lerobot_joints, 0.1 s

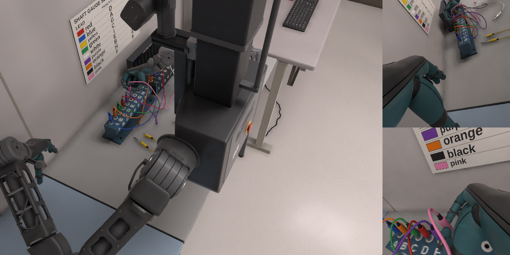R joints -8 59 -5 126 76 -42 44, 453 -196 135, -4 77 -63, 100 1 -5, 2, tips 17 34 107, 19 57 109, 7 45 62, -10 44 55. L joints 26 60 -9 117 95 -89 -33, 445 287 226, 0 0 -100, -34 94 0, 96, tips 15 12 123, 21 -106 124, 4 -106 125, -13 -107 122. Torso joints 381. Base. Camera -211 666 1148, 26 -60 -76, -90 -43 3
{"right_j1.pos": -8.0, "right_j2.pos": 59.4, "right_j3.pos": -4.9, "right_j4.pos": 126.0, "right_j5.pos": 76.0, "right_j6.pos": -41.9, "right_j7.pos": 44.2, "right_grip.pos": 2, "right_thumb_x.pos": 16.6, "right_thumb_y.pos": 34.5, "right_thumb_z.pos": 106.6, "right_index_x.pos": 18.6, "right_index_y.pos": 57.4, "right_index_z.pos": 109.1, "right_middle_x.pos": 6.6, "right_middle_y.pos": 45.4, "right_middle_z.pos": 62.3, "right_ring_x.pos": -9.9, "right_ring_y.pos": 43.6, "right_ring_z.pos": 55.0, "left_j1.pos": 26.2, "left_j2.pos": 60.0, "left_j3.pos": -8.8, "left_j4.pos": 116.5, "left_j5.pos": 94.6, "left_j6.pos": -88.6, "left_j7.pos": -33.0, "left_grip.pos": 100, "left_thumb_x.pos": 15.1, "left_thumb_y.pos": 12.0, "left_thumb_z.pos": 123.1, "left_index_x.pos": 21.1, "left_index_y.pos": -105.7, "left_index_z.pos": 124.2, "left_middle_x.pos": 4.0, "left_middle_y.pos": -106.2, "left_middle_z.pos": 125.3, "left_ring_x.pos": -12.5, "left_ring_y.pos": -106.9, "left_ring_z.pos": 121.5, "t1.pos": 381.3, "forward.pos": 0.0, "left.pos": 0.0, "turn_left.pos": 0.0}

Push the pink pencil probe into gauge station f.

{"right_j1.pos": -8.7, "right_j2.pos": 57.8, "right_j3.pos": -4.1, "right_j4.pos": 123.8, "right_j5.pos": 83.4, "right_j6.pos": -41.3, "right_j7.pos": 40.6, "right_grip.pos": 0, "right_thumb_x.pos": 18.5, "right_thumb_y.pos": 43.1, "right_thumb_z.pos": 102.7, "right_index_x.pos": 20.1, "right_index_y.pos": 48.5, "right_index_z.pos": 104.0, "right_middle_x.pos": 6.6, "right_middle_y.pos": 45.4, "right_middle_z.pos": 62.2, "right_ring_x.pos": -9.9, "right_ring_y.pos": 43.6, "right_ring_z.pos": 54.9, "left_j1.pos": 26.3, "left_j2.pos": 59.9, "left_j3.pos": -8.9, "left_j4.pos": 116.5, "left_j5.pos": 94.6, "left_j6.pos": -88.6, "left_j7.pos": -33.0, "left_grip.pos": 100, "left_thumb_x.pos": 15.0, "left_thumb_y.pos": 12.0, "left_thumb_z.pos": 123.1, "left_index_x.pos": 21.1, "left_index_y.pos": -105.6, "left_index_z.pos": 124.2, "left_middle_x.pos": 4.0, "left_middle_y.pos": -106.2, "left_middle_z.pos": 125.3, "left_ring_x.pos": -12.6, "left_ring_y.pos": -106.9, "left_ring_z.pos": 121.5, "t1.pos": 381.3, "forward.pos": 0.0, "left.pos": 0.0, "turn_left.pos": 0.0}
